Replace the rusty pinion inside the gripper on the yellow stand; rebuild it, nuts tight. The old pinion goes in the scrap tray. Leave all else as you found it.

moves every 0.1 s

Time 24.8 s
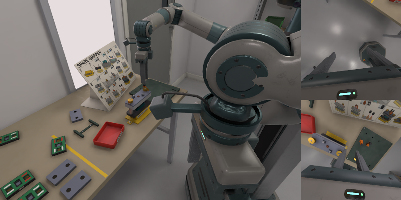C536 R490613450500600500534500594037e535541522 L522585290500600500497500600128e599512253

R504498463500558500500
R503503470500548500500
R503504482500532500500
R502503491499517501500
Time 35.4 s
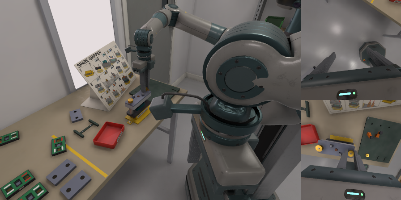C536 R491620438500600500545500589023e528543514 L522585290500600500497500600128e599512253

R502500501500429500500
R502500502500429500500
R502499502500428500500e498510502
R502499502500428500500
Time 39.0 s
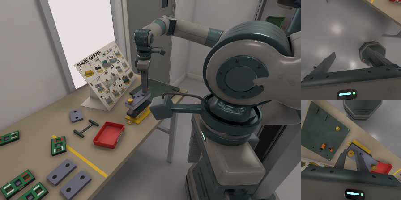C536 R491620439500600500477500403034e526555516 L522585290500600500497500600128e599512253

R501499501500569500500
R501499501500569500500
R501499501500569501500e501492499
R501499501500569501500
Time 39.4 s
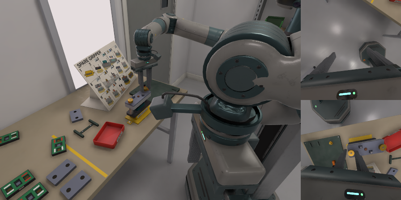C536 R491620439501600500420501440034e527553516 L522585290500600500497500600128e599512253

R501499500500569501500
R501500500499569500500e501491498
R501500500499569500500
R501499501500569500500
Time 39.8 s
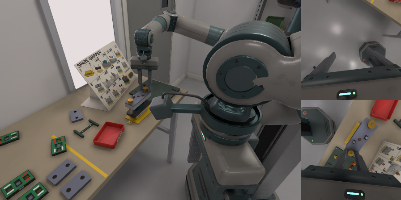C536 R491620439500600500403500524034e527550516 L522585290500600500497500600128e599512253

R501499501500569500500
R501499501500569501500
R501499501500569501500e501492498
R501499501500569501500
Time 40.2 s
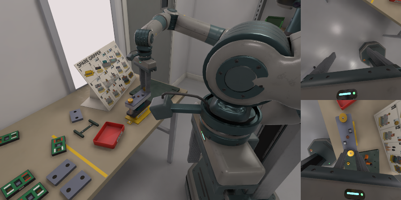C536 R491620439500600500449500586034e528547515 L522585290500600500497500600128e599512253

R501499501500569500500e501490497
R501499501500569500500
R501499501500569500500
R501499501500569500500e501489496
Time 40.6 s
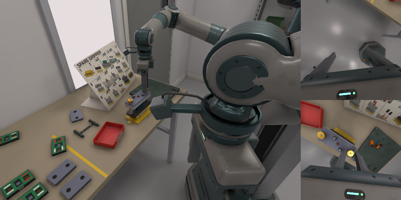C536 R491620439500600500515500599034e528544515 L522585290500600500497500600128e599512253

R501499501500569500500
R501499501500569500500
R501499500500569500500
R501499501500558501500e502488496
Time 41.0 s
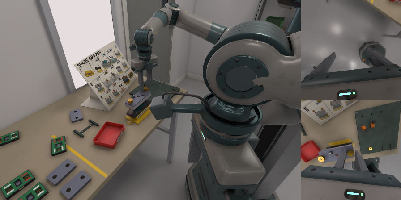C536 R491620439500600500586500550034e529540514 L522585290500600500497500600128e599512253

R501499501500537501500
hold
R501499501500505500500
hold
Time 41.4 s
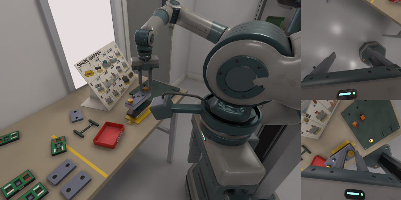C536 R491620439500600500598500520034e530538513 L523585290500600500497500600128e599512253

hold
R501499501500500500466
hold
R501499500
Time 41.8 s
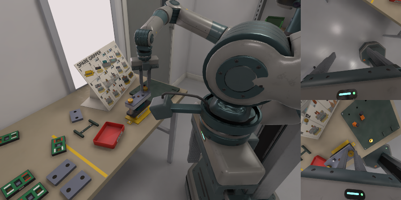C536 R491620439500600500598500520023e530538513 L522585290500600500497500600128e599512253

hold
R501499500500496500500
R501499500500477500500
R501499500500455500500
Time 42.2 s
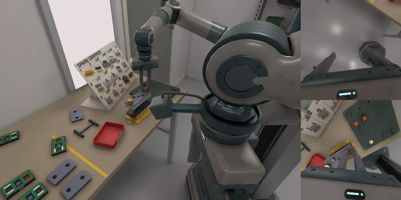C536 R491620439500600500596500526023e529538513 L522585290500600500497500600128e599512253

R501499501500438500500
R501499501500432500500
R501499501500430500500e497512502
R502499501500429500500
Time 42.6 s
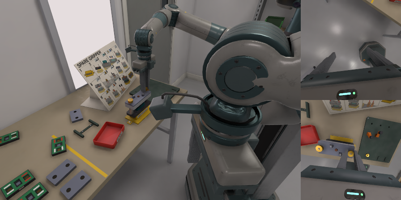C536 R491620438500600500546500589023e529542514 L522585290500600500497500600128e599512253

R502499501500428500500
R502499501500428500500
R502499502500429500500e498510501
R502499502500429500500
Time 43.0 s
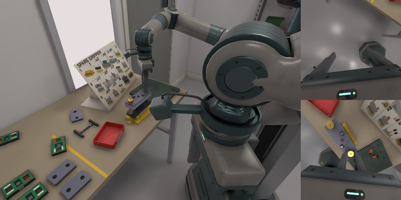C536 R491620438500600500466500594023e528546515 L522585290500600500497500600128e599512253

R502499502500429500500
R502499503500428500500
R502499503500428500500e498508500
R502499503500429500500
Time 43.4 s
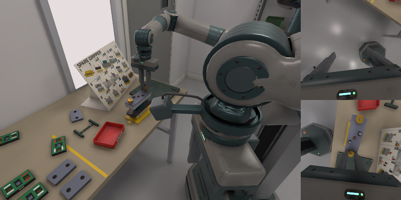C536 R491620438500600499408500539023e527549516 L522585290500600500497500600128e599512253

R501499503501429500500
R501499504500429500500
R501499504500429500500
R501499504500429500500e498509500
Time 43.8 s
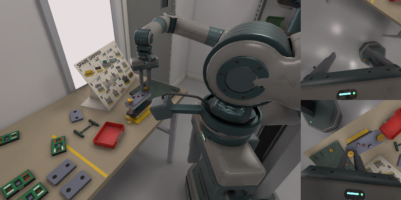C536 R491620438501600499408500460023e527552516 L522585290500600500497500600128e599512253

R500499504500429501500e498507499
R500499503500428501500e498507499
R500499503500428501500
R500499503500429501500
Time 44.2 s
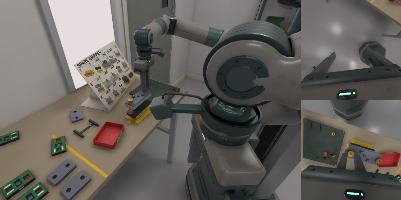C536 R491620438501600499466500406023e527555516 L522585290500600500497500600128e599512253

R500499503500429501500e498506498
R500499502500429501500
R500499502500429501500
R500499502500431501500
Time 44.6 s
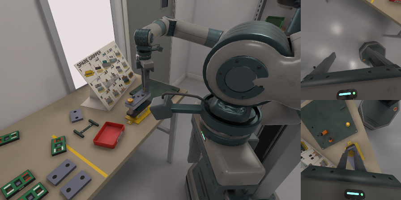C536 R491620439501600500545500411023e526557516 L522585290500600500497500600128e599512253

R500499501500441501500e498505498
R500499501500455501500
R500499501500470500500
R500499501500482500515
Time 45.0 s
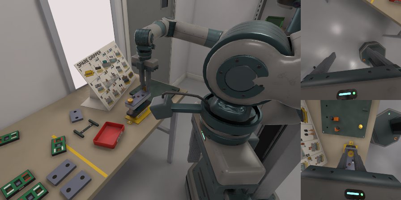C536 R491620439500600500583500444023e526559516 L522585290500600500497500600128e599512253

R500499501500490500511
hold
hold
R501500500500504500500
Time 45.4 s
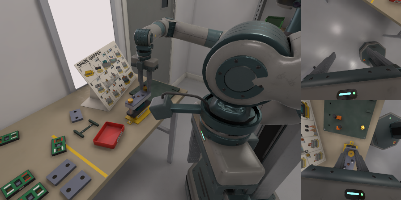C536 R491620439500600500586500449034e526559516 L522585290500600500497500600128e599512253

R501500500500522500500
R501500501500543500500e500496499
R501499501500560501500
R501498501500567501500
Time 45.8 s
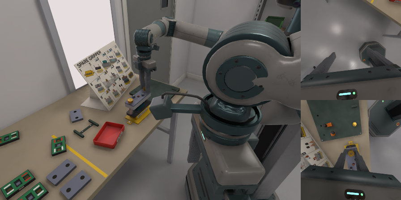C536 R491620439500600500553500415034e526558516 L522585290500600500497500600128e599512253

R501498501500569500500e501493500
R501499501499569500500
R501500501499569500500
R501499500500569500500e501494500
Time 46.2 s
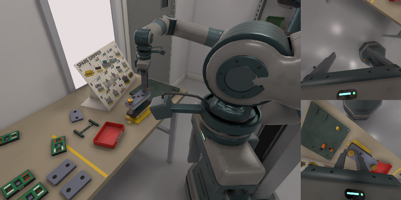C536 R491620439500600500477500403034e526556516 L522585290500600500497500600128e599512253

R502499501500569500500
R501499500500569500500
R501499500500569500500e501492499
R501499501500569500500
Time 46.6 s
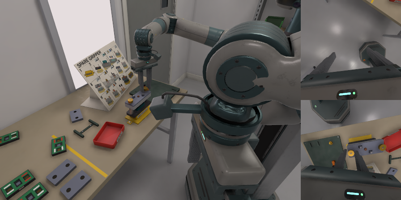C536 R491620439500600500415500448034e527553516 L522585290500600500497500600128e599512253

R501499501500569500500
R501499501500569501500
R501500501500569501500e501492499
R501499501500569501500
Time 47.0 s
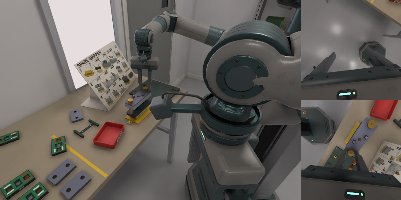C536 R491620439500600500403500524034e527551516 L522585290500600500497500600128e599512253

R501499501500569500500
R501499501499569500500e501491498
R501499500499569500500
R501499501500569501500
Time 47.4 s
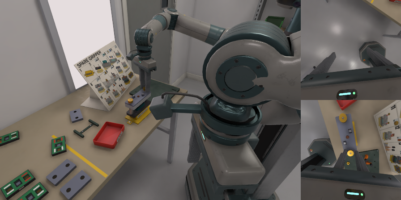C536 R491620439500600500449500586034e528547515 L522585290500600500497500600128e599512253

R501499501500569500500
R501499501500569500500e501490496
R501499501500569500500
R501499501500569500500
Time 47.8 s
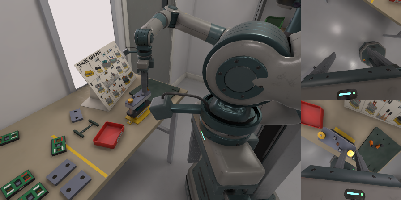C536 R491620439500600500525500597034e528544515 L522585290500600500497500600128e599512253

R501499501500569500500
R501499501500569500500e501488495
R501499501500569500500
R501499500500565500500
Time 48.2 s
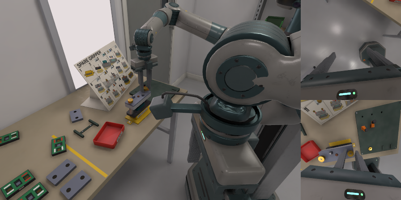C536 R491620439500600500586500550034e529540514 L522585290500600500497500600128e599512253

R501499500500547500500
R501500501500526500500
R501499501
hold
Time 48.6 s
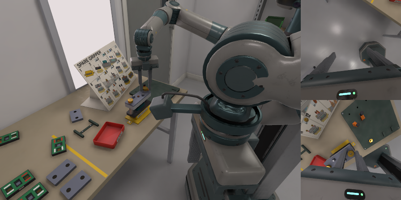C536 R491620439500600500598500521034e530539514 L522585290500600500497500600128e599512253

hold
hold
R501499500500500500466
hold
hold
